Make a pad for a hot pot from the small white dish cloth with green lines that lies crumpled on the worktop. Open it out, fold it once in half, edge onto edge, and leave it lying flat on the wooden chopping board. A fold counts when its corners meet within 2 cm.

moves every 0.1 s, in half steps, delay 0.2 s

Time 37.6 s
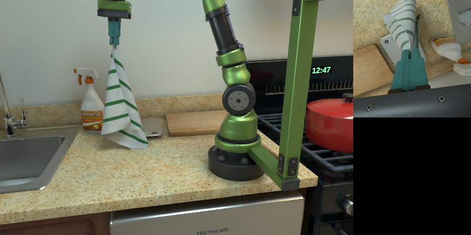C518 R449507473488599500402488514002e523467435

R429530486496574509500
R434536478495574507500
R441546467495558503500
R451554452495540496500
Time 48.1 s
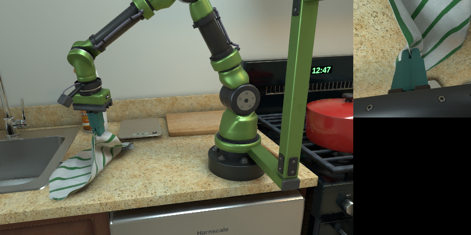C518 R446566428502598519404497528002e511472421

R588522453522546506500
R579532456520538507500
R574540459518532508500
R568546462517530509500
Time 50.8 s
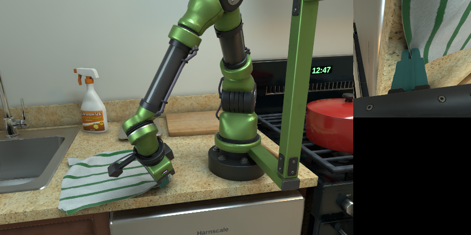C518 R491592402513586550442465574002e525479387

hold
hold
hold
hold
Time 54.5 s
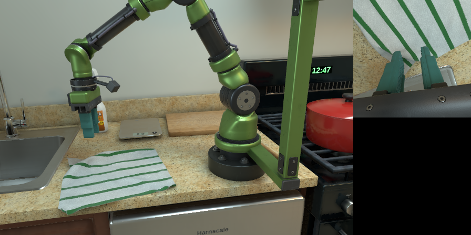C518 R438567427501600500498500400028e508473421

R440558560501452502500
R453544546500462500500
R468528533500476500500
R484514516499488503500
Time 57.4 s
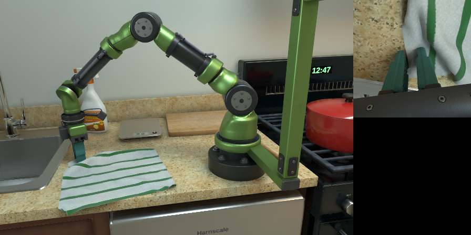C518 R421595443500600500555500417013e484494432

hold
R502502499500500500497
hold
R500504500500500500497
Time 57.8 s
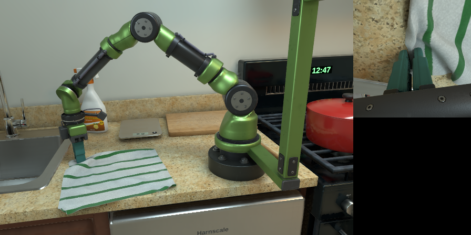C518 R421595443500600500555500416003e484493432

hold
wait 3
R500486507500506500505
R496470516500516500500
R487458533500526500500
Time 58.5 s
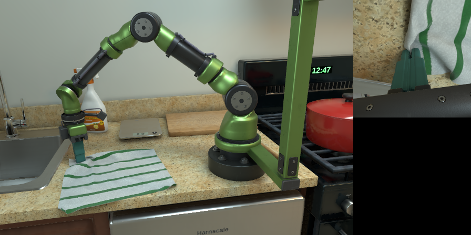C518 R421595443500600500555500416002e484493432

R484462548500532500500
R482486561500530500500
R484512565500526500500
R488522555500520500500
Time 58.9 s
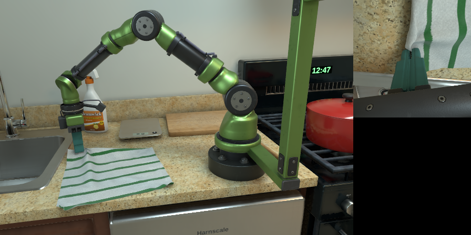C518 R418587451500600500537500407002e484494435

R490520543500514500500
R494512522500508500500
hold
R500500500
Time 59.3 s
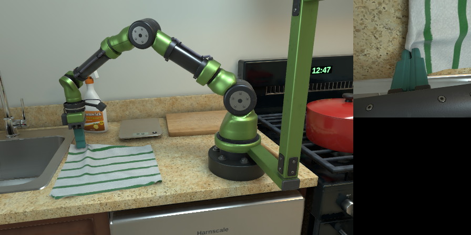C518 R416591461500600500526499403002e481498439

hold
hold
R502482487
R504462475
R506438459
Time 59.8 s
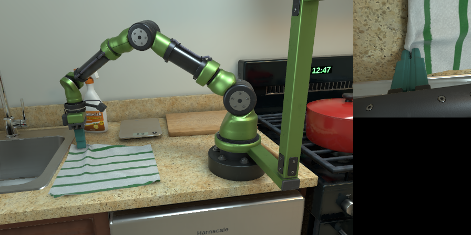C518 R416590461500600500524500403002e481498439

R508422447502502499500
R511418431
R515428422500504500500
R515444410
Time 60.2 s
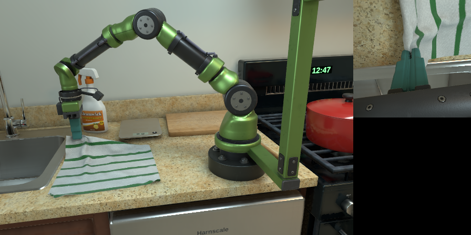C518 R417575450500600500524500403002e487489432

R517464402499504498500
R517492402
R516516408500502500500
R514538418500502500500
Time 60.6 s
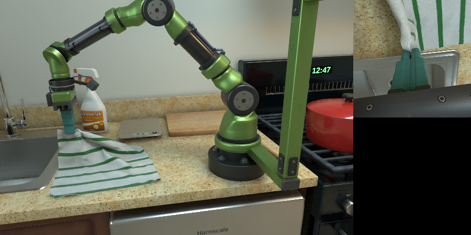C518 R420567433500600500521500402002e493484426

R512552426
R511560431
R510560434498502501500
R510550446e491516468
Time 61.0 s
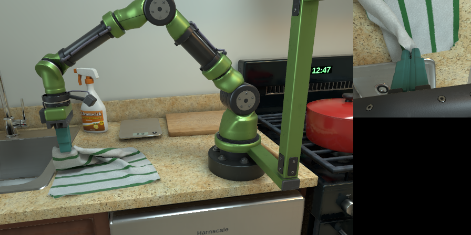C518 R424577414500600501520500402002e493485417

R507538461
R504520479
hold
hold
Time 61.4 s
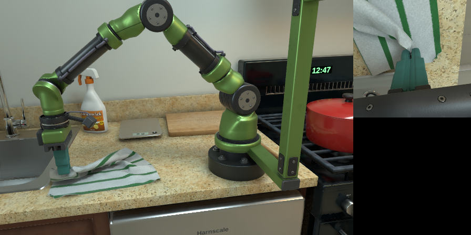C518 R425586405500600500520500402002e491487412

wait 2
R501506495518502503500
R505514488538502506500
R508520482553502508500
R507522480560502511500
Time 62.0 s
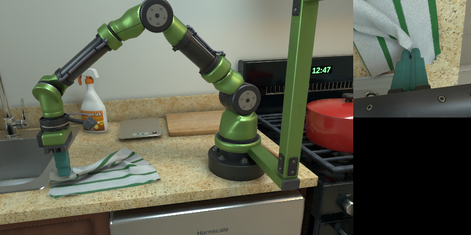C518 R426587404499600508519508402002e492489405

R505520481551502512500
R502518487536500509500
R501512495518500503500
hold
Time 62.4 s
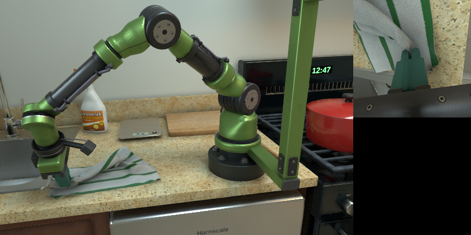C518 R427591400492590542516543411002e495496390

R500500500
hold
hold
R500500500500500500526
hold
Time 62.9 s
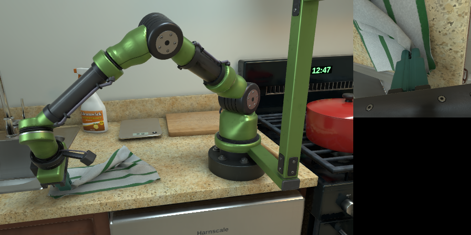C518 R427592400491587549515550415002e495499386

hold
hold
hold
hold
hold
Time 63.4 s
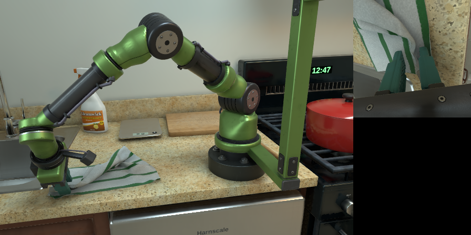C518 R427592400491587549515550415028e495499386

hold
R501498497
R501482490
R504464484
R509444483495498499500
R512434493488496495500
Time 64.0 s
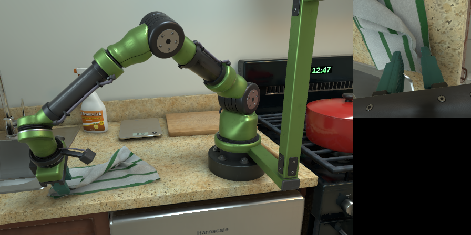C518 R427588398491587549515550415028e497497386

R521434527470492492500
R533442564454486488500
R539448584445484486500
R542452589445482486500
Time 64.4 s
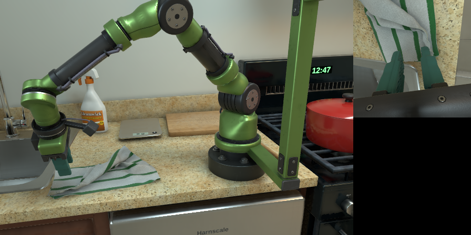C518 R432575403494595529523530408028e502483400

R545464597461480488500
R547476605480478493500
R550492610494478497500
R551502611499478498500
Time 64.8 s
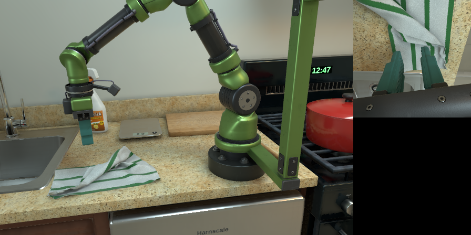C518 R440567421499600501536502407028e508474417

R552506609502478499500
R548506602502480499500
R537506580502484499500
R524504553500488500500
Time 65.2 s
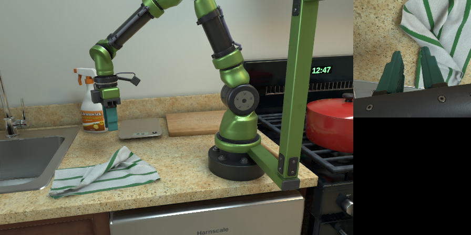C518 R451567444500600500550500414028e515470427

R511502526
R503500510
R501500502502500499500
hold
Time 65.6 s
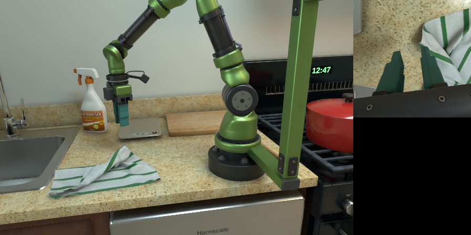C518 R455568454500600499556500417028e517469430

R499502498500498500528
R499512491500488500500
R501526481500474500500
R498544469500456500500
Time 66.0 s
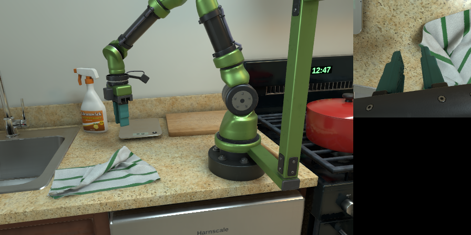C518 R455569453500600500559500420028e516469430

R498556464500444500500
R498554469500454500500
R500548479500470500500
R500544488500484500500
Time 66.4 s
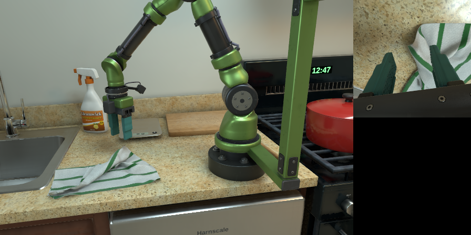C518 R455578447500600500581500442056e513471430

R501542495
R501538497
R499530498500500500500
R500518500
